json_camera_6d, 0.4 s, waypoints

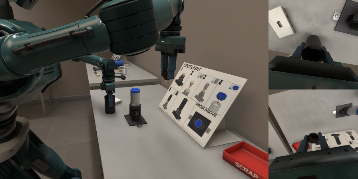R 111 -52 584, 0 95 30, -33 -29 90, 34. L -135 72 966, 0 95 30, 28 29 -92, 56. Base. Camera 419, 0 -95 -30
{"right": {"position": [0.111, -0.052, 0.584], "rotation": [-0.943, 0.099, -0.317, -0.332, -0.285, 0.899], "gripper": 0.034}, "left": {"position": [-0.135, 0.072, 0.966], "rotation": [0.961, -0.082, 0.265, 0.278, 0.289, -0.916], "gripper": 0.056}, "base": [0.000, 0.000, 0.000]}

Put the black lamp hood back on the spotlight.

{"right": {"position": [0.111, -0.052, 0.585], "rotation": [-0.944, 0.099, -0.316, -0.331, -0.286, 0.899], "gripper": 0.028}, "left": {"position": [-0.136, 0.031, 0.953], "rotation": [0.963, -0.084, 0.257, 0.271, 0.293, -0.917], "gripper": 0.046}, "base": [0.000, 0.000, 0.000]}
